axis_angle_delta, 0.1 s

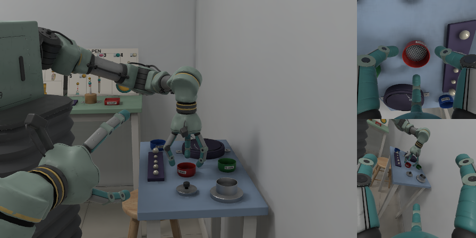R 450 -192 1042, -1 100 -7, 100 1 -1, 142, tips 0 -82 147, 71 41 147, -71 41 147. L 465 297 848, 0 0 -100, -75 -66 0, 74, tips 0 45 146, 39 -22 147, -39 -22 147. Base. Camera 757 -748 1279, -28 92 -27, 96 29 0

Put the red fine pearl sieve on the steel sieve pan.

right position: 0.0 0.0 0.0; rotation: -0.54 -0.84 0.04 0.1
left position: 0.1 0.0 -2.0; gripper: 7.3; thumb: 0.0 0.0 0.0; index: 0.0 0.0 0.0; middle: 0.0 0.0 0.0
base: 0.0 0.0 0.0
